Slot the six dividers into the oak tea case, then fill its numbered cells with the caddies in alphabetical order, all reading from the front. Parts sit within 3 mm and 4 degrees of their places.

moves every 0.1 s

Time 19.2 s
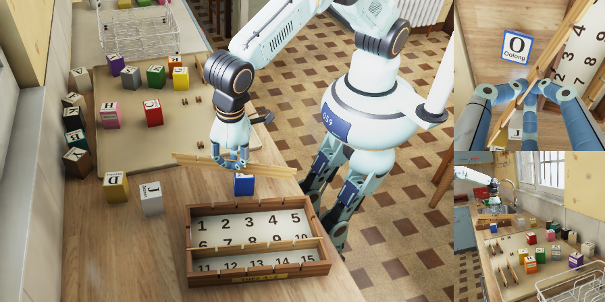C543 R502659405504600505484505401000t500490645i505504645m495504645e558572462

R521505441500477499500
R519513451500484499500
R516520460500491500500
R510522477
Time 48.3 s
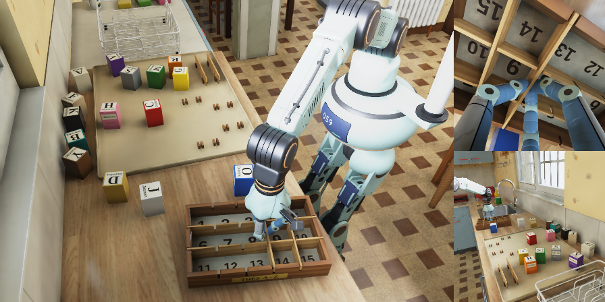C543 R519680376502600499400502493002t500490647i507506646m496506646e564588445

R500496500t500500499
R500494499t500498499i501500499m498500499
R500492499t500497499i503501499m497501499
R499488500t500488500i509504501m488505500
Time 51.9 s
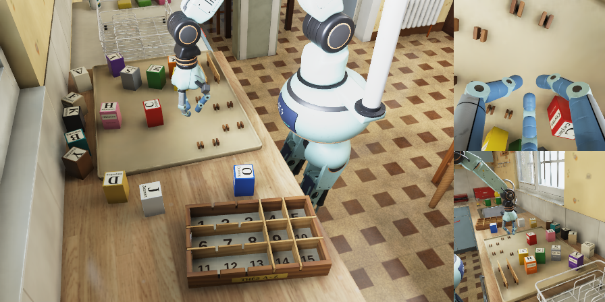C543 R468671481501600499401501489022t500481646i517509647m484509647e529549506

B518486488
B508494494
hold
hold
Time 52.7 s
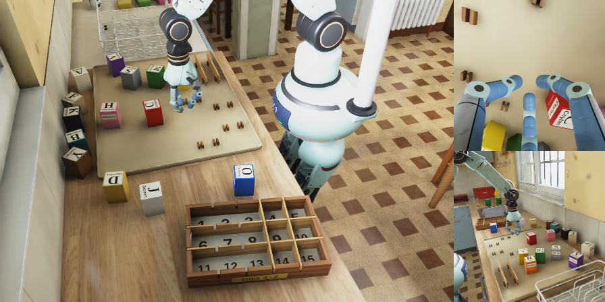C543 R464670484501600499400501491022t500481646i517509647m484509647e523549509

hold
hold
hold
R501496506
R502492515
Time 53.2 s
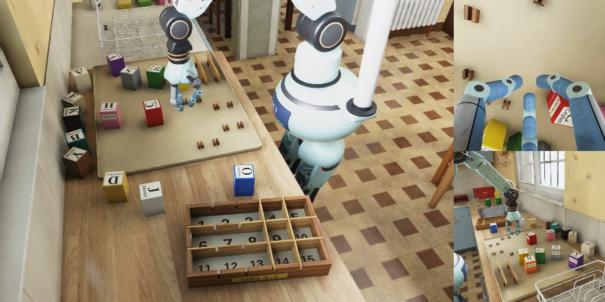C543 R464669486501600499400501490022t500481646i517509647m484509647e523548509

R504491530500499500500
R506493543500497500500
R506495554500496500500m499500500
R506497561501495500500
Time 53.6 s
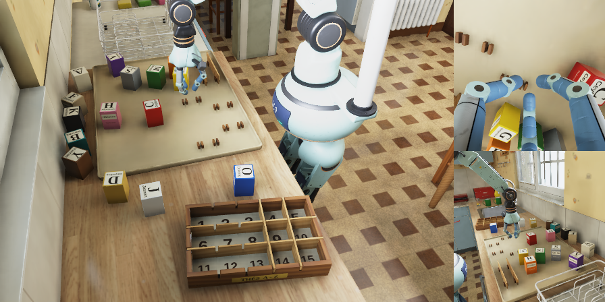C543 R467667506501600499401500486022t500481646i517510647m484509647e528545517

R505500564501495500500
R505502564501495500500
R506503563501495500500
R507503563501495500500
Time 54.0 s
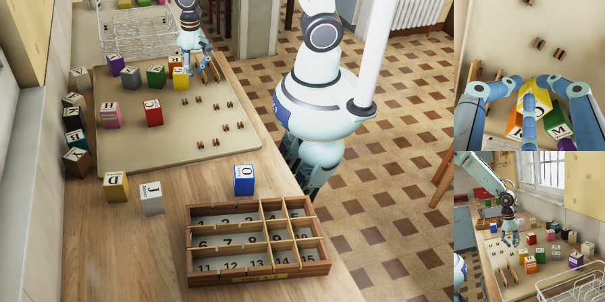C543 R469667530500600499402500479022t500481646i517510647m483509647e530543527

R507502563502495500500
R506504562502495500500
R504510554
R503516542501498500500
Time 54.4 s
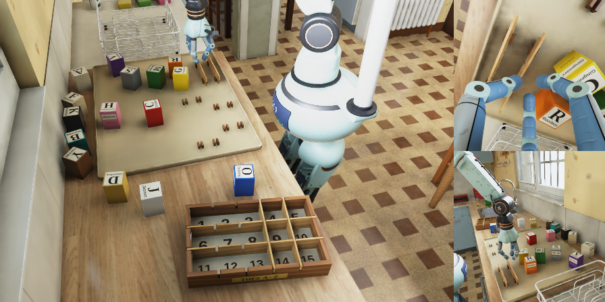C543 R471669555500600499404500473022t500481646i517510647m483509647e529544536

R501518525
R500516510
R500510502
hold
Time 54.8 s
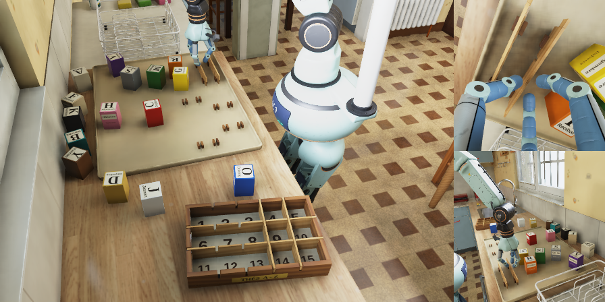C543 R472676562500600500404500472022t500481646i517510647m483509647e524547540

hold
hold
R499508500
R498515500
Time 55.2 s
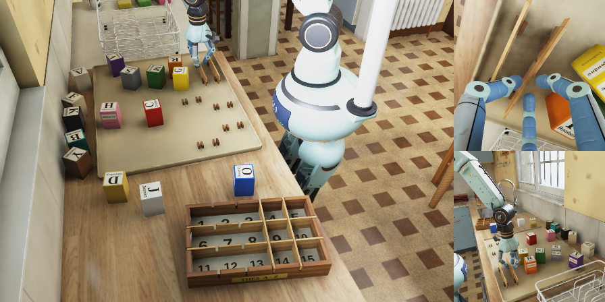C543 R472678562500600500404500472022t500481646i517510647m483509647e523548541

R499514501
R499509501
R500505500
R500502500
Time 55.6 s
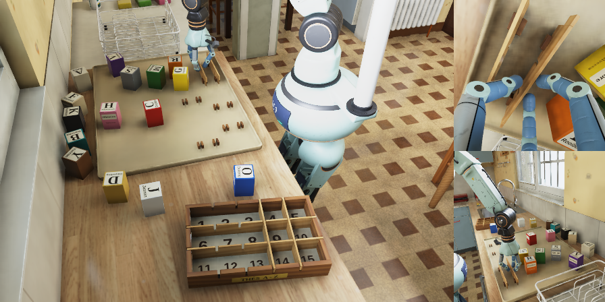C543 R471682562500600500404500472022t500481646i517510647m483509647e520550542

hold
hold
Rt500505500i496497500m505498500
hold
Rt500505500i495497500m505497500
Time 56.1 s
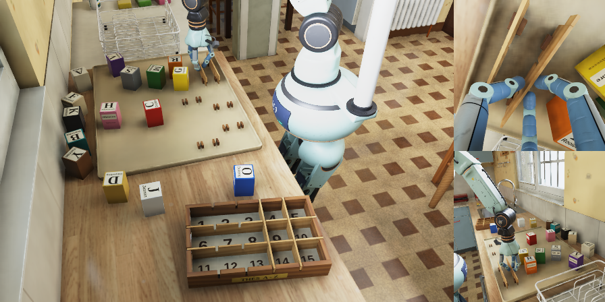C543 R471682562500600500404500472014t500485646i514507647m487508647e520550542

Rt500505500i495498500m505497500
Rt500505500i495498500m505497500
Rt500505500i495497500m505497500
Rt500499500i497498500m506496500
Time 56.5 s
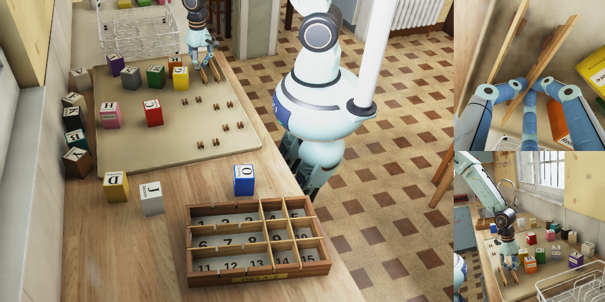C543 R471681562500600500404500472006t500489647i509506648m491506648e520550542

Rt500502499i498498498m503498498
Rt500513493i486491490m514490489
Rt500525485i474484479m525484478
Rt500530479i468481469m532480468
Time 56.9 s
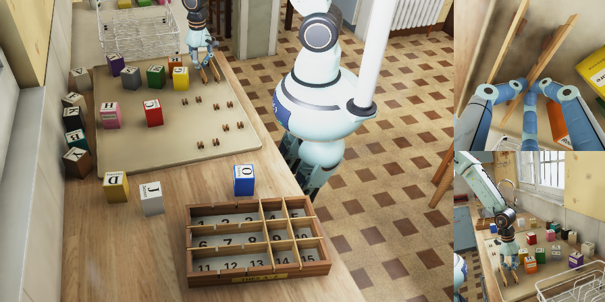C543 R471682562500600500404500472000t500490646i506504645m495504646e520550542

Rt500528480i469481470m531481469
Ri470481471m531481470
Rt500527481
hold
hold
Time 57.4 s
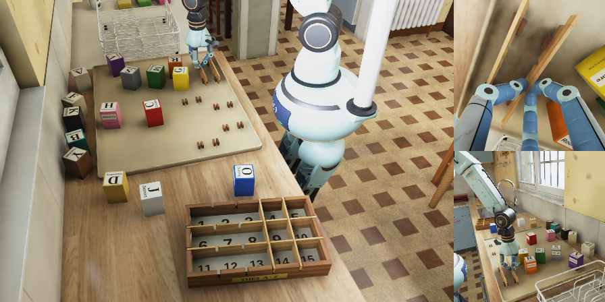C543 R471682562500600500404500472000t500491646i505504645m495504645e520550542

R500496500
R500491499
R501484499
R501478497
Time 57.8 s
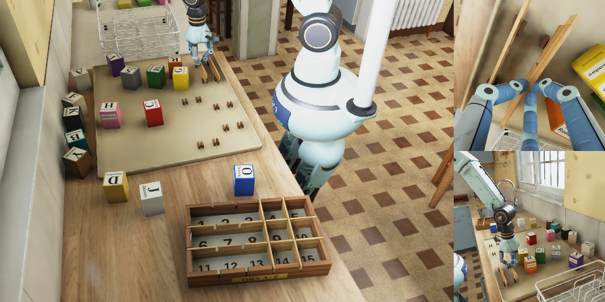C543 R471678562500600500404500472000t500491646i505504645m495504645e523548541

R501471483
R502467466
R503477451500501500500
R504490442
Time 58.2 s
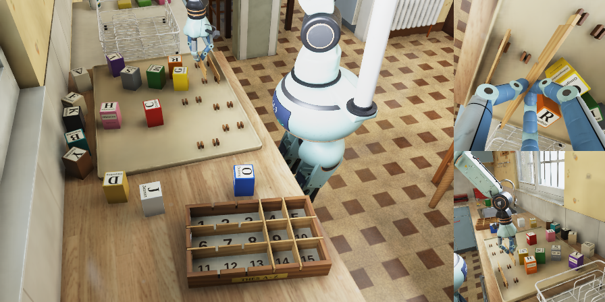C543 R473666546500600501404500473000t500491646i505504645m495504645e532542533

R506498438499501499500
R507500437498502499500
R507500435498502500500
R507499434498502500500
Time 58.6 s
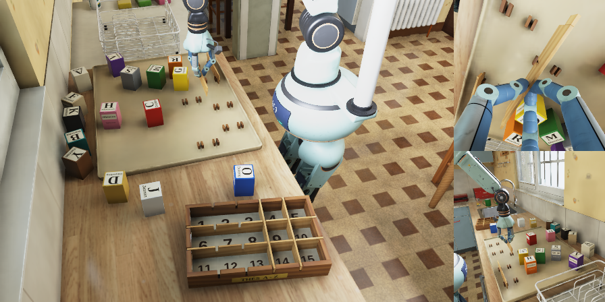C543 R475665519500600500403500475000t500491646i505504645m495504645e536541524

R508500434498502499500
R508502434497502499500
R508504435497503499500
R507504435
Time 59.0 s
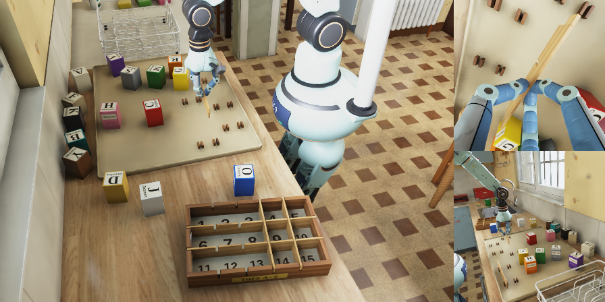C543 R479666491501600498402501479000t500491646i505504645m495504645e536541516

R506501435498502500500
R505499435498502500500
R506498434498502499500
R506498433498502499500
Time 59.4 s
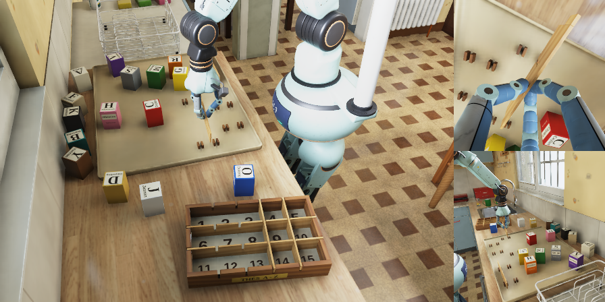C543 R481665462501600497402501482000t500491646i505504645m495504645e533545505

R506497433498502499500
R505497434498502500500
R505499434497503500500
R505501435
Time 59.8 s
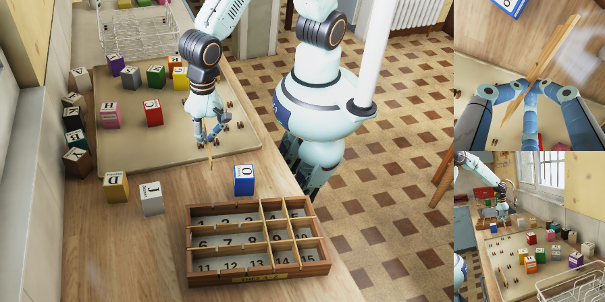C543 R484664434502600495401501485000t500491646i505504645m495504645e531550492

R506501436498502499500
R507501436498502499500
R508502437498502500500
R508502437498502500500
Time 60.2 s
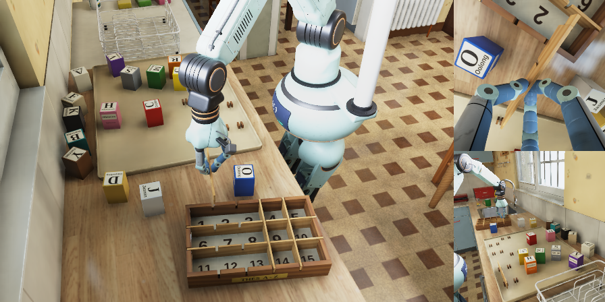C543 R486664410502600494401501488000t500491646i505504645m495504645e529560477

R507501436498502500500
R506501436498502500500
R505504442
R504507451
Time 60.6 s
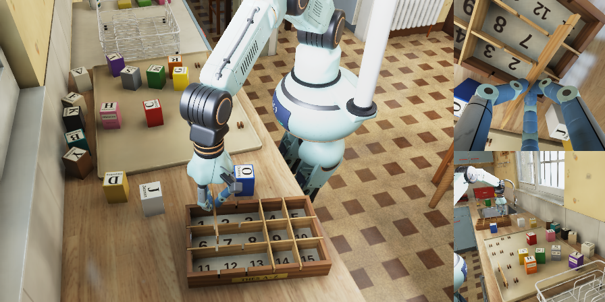C543 R490665381502600493400502490000t500491646i505504645m495504645e529576461

R502509466
R502510479
R501507490
hold
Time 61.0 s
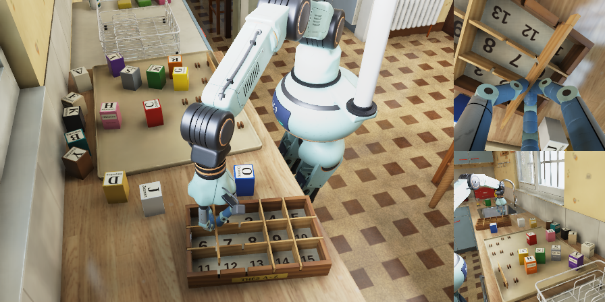C543 R490668373502600493400501490000t500491646i505504645m495504645e528587453

hold
hold
R499501500
R499504500499500500500
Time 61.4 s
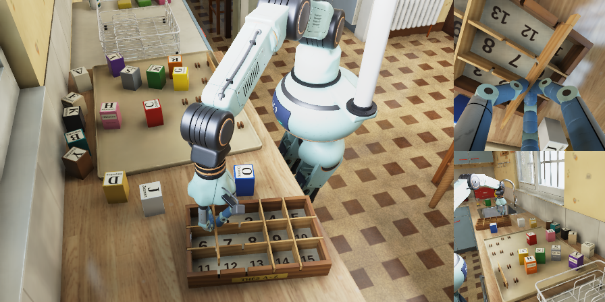C543 R490668373502600492400501490000t500491646i505504645m495504645e528587453

R500506501
R500505501499501500500
R500505501498501500500
R500505500
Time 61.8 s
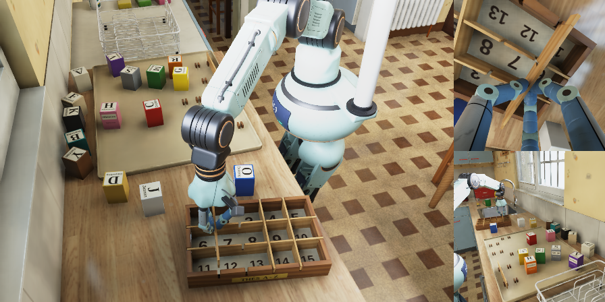C543 R490671374502599490400501491000t500491646i505504645m495504645e528586454

R500505500
R500506500
R500506500
R500505500501500500500
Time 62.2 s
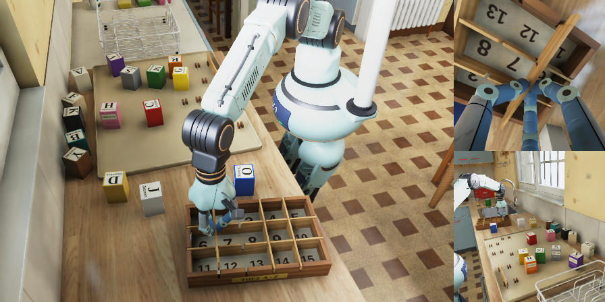C543 R490673373502599490400501491000t500491646i505504645m495504645e528587454

R500503501
R500502501503500501500
R500502499505500501500
R500504498506500501500
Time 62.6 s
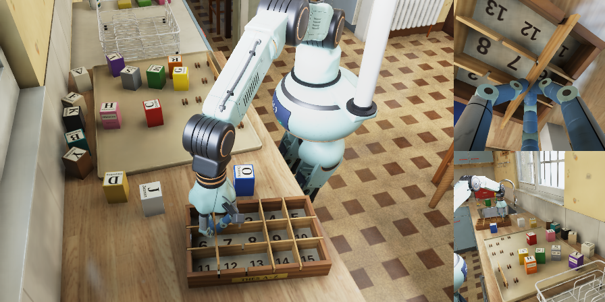C543 R490674374501600495400501491000t500491646i505504645m496504645e528590452

R500504498505500500500
R501504499503500500500
R500504499
R500504499
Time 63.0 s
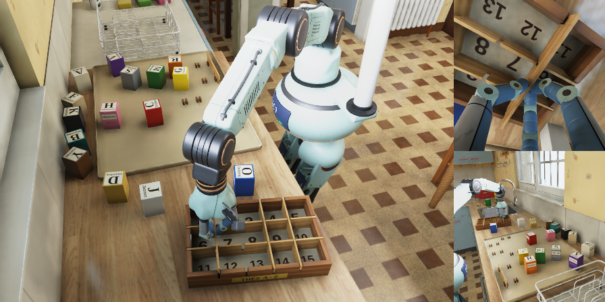C543 R490676373501600499400501491000t500491646i505504645m496504645e528595450

R500505499
R500506500
R499506501
R499505501
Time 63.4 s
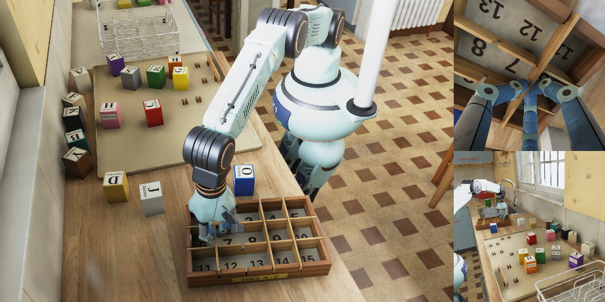C543 R490678373501600499400501491000t500491646i505504645m496504645e528596449

R500505500
R501505500
hold
hold
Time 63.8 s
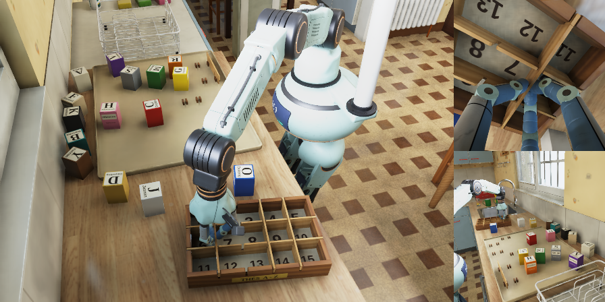C543 R490680373501600499400501491000t500491646i505504645m496504645e528597449

hold
R500499500501500500500t500519489i479487483m521486482
R500498499t500505498i494497497m506496497
R500498499t500498500i501501500m499501500
R499496500t500500499
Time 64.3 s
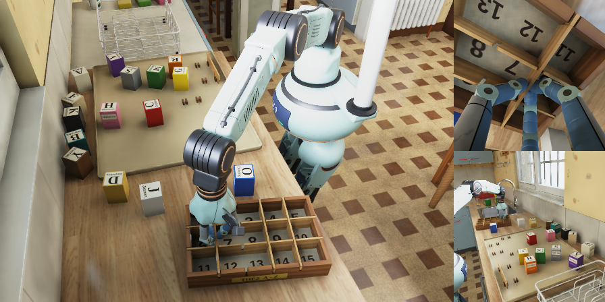C543 R490679373501600500400501491002t500489647i506505646m494505646e528598449

R498494500t500498499i502501499m498501499
R498491500t500497499i503501499m497501499
R498488500t500489500i510505500m489505500
R498486501t500489500i510504501
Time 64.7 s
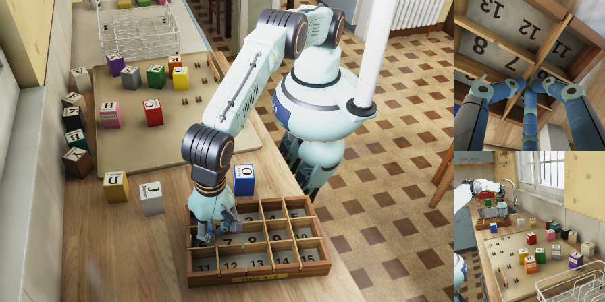C543 R489676373501600500400501491012t500484646i510507645m490507645e528597449

R499491505t500494501m491504501
R499497512i504502501
R498500524i502501501
R498500536500499500500t500504500i499499501m501499501
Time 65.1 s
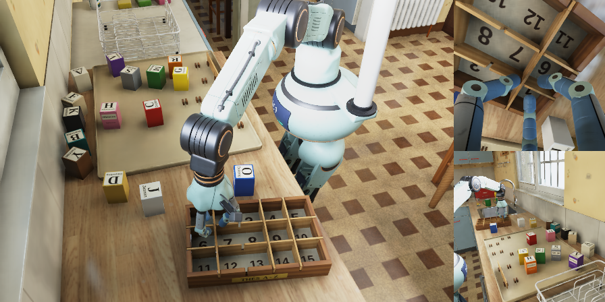C543 R489674378501600500400501491028t500478647i518511646m482511646e527589453

R497499549t500507497i492495496m508495496
R497498559500499500500t500502500i498499500m502498500
R498498564500499500500t500508497i490494495m510494495
R499499567501498500500t500498501i503502501m497501501
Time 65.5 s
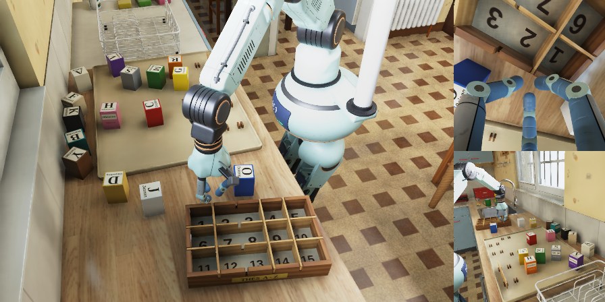C543 R488673402500600498401500489016t500483645i513508645m487508645e528569468

R498499566501498500500t500498501i503502502m497502502
R497499565501498500500
R498500564501498499500
R500501563501498499500
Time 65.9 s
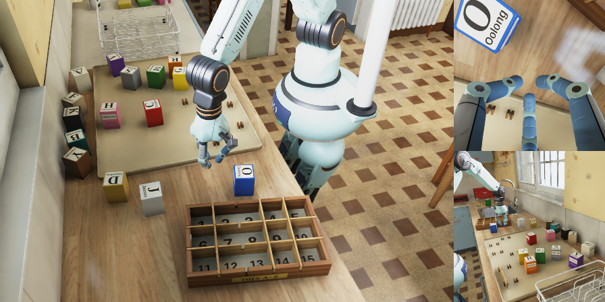C543 R487673431500600498401500486021t500481646i516509647m484509647e529555484

R501501561501498500500
R501501561502498500500
R500502564502497500500
R499503566
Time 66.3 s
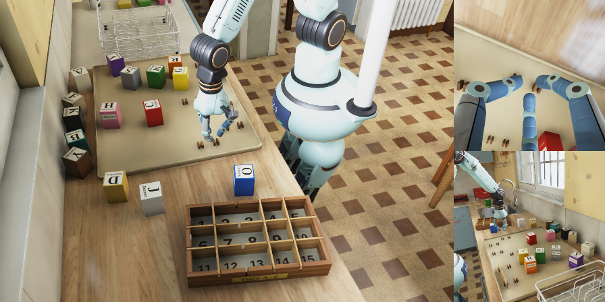C543 R487673458500600499402500483022t500481646i516509647m484510647e531548498

R498501567501498500500
R497499566501498500500
R496498565501498500500
R496497564501498500500
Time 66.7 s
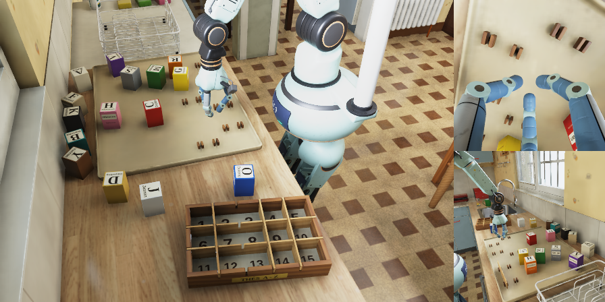C543 R486673486500600499402500480022t500481646i516509647m484510647e534543511

R497497564501498500500
R497498564502498500500
R496499565502498500500
R495499565501498500500
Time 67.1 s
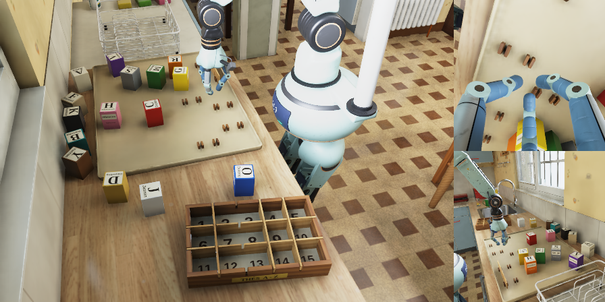C543 R485672511500600499403500477022t500481646i516509647m484510647e537540522

R496499564501498500500
R497500565502498500500
R497502564502498500500
R497504562502498500500
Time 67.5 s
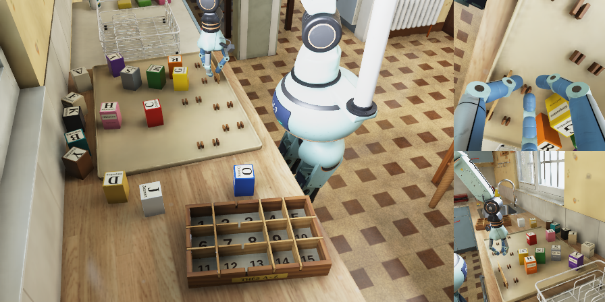C543 R484673541500600499404499474022t500481646i516509647m484510647e536541531

R497504558
R497504551
R498506537
R498507523
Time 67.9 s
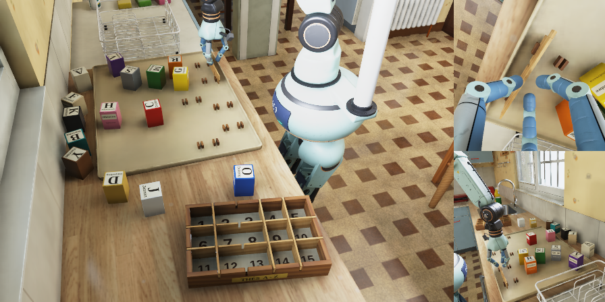C543 R484675563500600499404500473022t500481646i516509647m484510647e532543539

R498505511
hold
hold
R500500500
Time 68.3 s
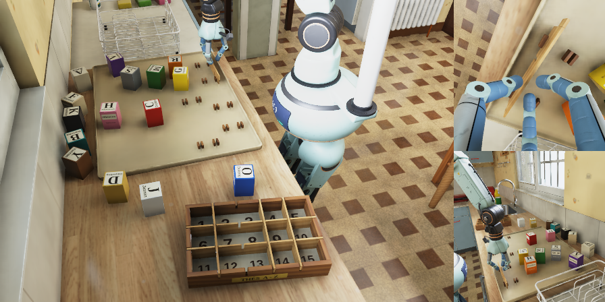C543 R483676565500600500404500473022t500481646i516509647m484510647e530544541

R500501500
R500507500
R499514500
R499513500
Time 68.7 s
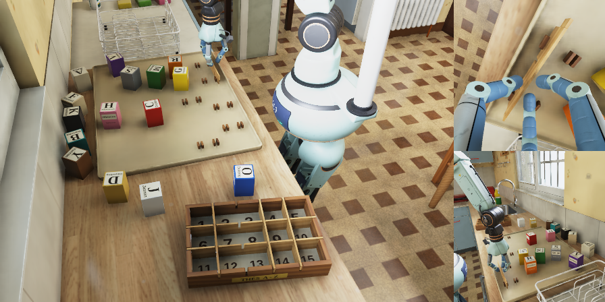C543 R483679565500600500404500473022t500481646i516509647m484510647e528545542

R500509500
hold
R500501500
hold
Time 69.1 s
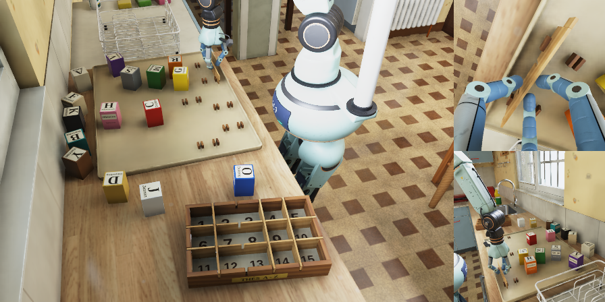C543 R483681565500600500404500473022t500481646i516509647m484510647e526546543

hold
Rt500505500i496497500m504497500
hold
Rt500505500i495497500m505497500
Rt500505500i495497500m505497500
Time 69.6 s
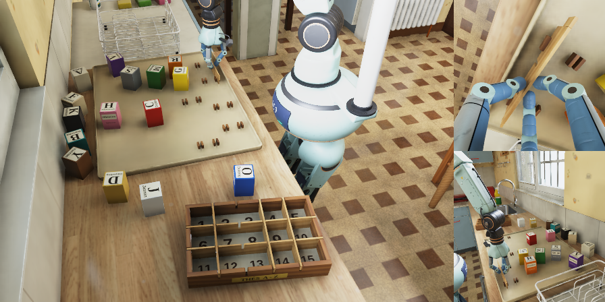C543 R483681565500600500404500473011t500487646i512507647m488507647e526546543

Rt500505500i495497500m505497500
Rt500505500i495497500m505497500
Rt500499499i499500499m506497499
Rt500502499i497498499m503498499
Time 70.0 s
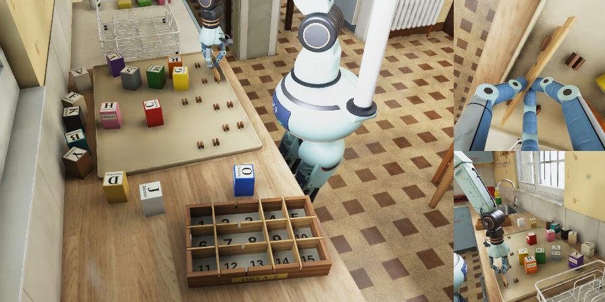C543 R483681565500600500404500473006t500488647i509506648m492506648e526546543

Rt500513493i485490490m514491490
Rt500524486i473484478m525484478
Rt500530480i467480469m532480468
R500498500
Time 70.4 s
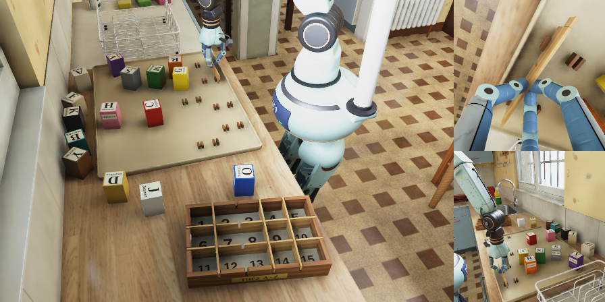C543 R483681565500600500404500473000t500491646i505504645m495504646e526546543

R500494500t500528481m531481470
R500487500
R501481499
R502473491
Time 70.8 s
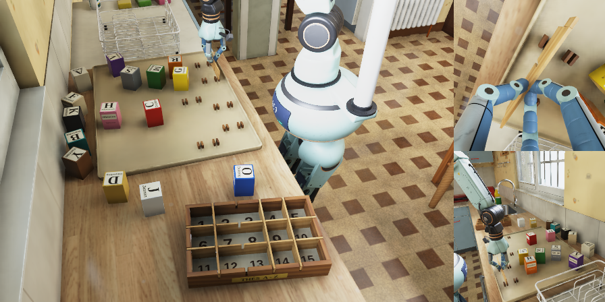C543 R483675565500600500404500473000t500491646i505505645m495505646e530544541

R502464478
R504462464
R507468452
R509478443
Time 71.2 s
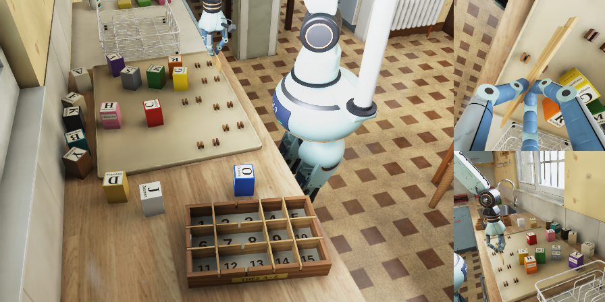C543 R485661551499600501404500473000t500491646i505505645m495505646e544538531

R508487439500502499500
R507493436
R507498435500502500500
R507501435500502500500
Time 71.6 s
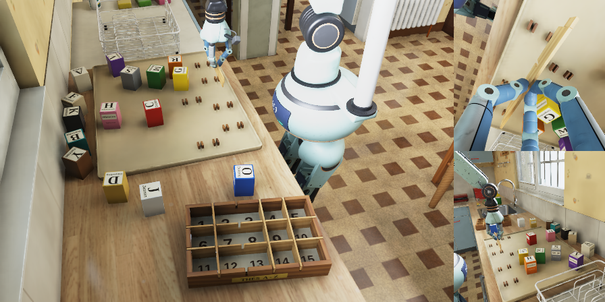C543 R489657521499600503403500476000t500491646i505505645m495505646e552536525

R506502435499502500500
R506501434499502500500
R508500435499502500500
R508500435499502499500
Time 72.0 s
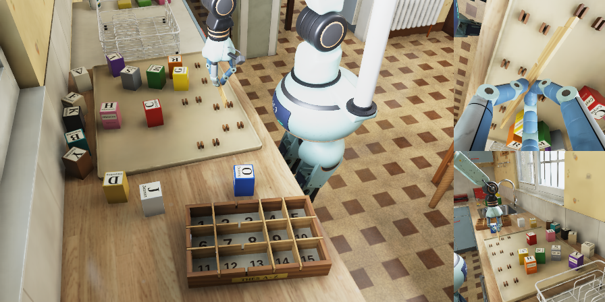C543 R491657497499600504402500478000t500491646i505505645m495505646e551536520

R508501435499502499500
R507502435500502500500
R507502435500502500500
R507502436500502499500
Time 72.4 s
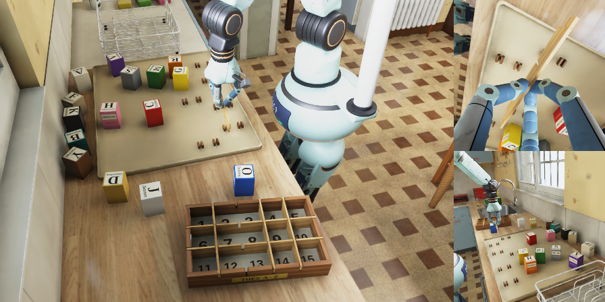C543 R494658466499600506402501481000t500491646i505505645m495505646e545539509

R505501437499502499500
R505501437499502500500
R505502438500502500500
R506502436500502500500
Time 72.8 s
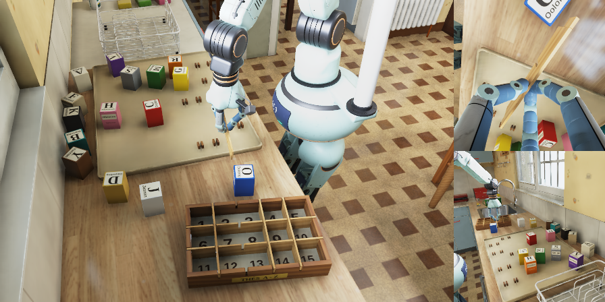C543 R497658439500600507401501484000t500491646i505505645m495505646e540545495

R506502436500502500500
R507502436500502500500
R508502437500502500500
R509501436500502500500
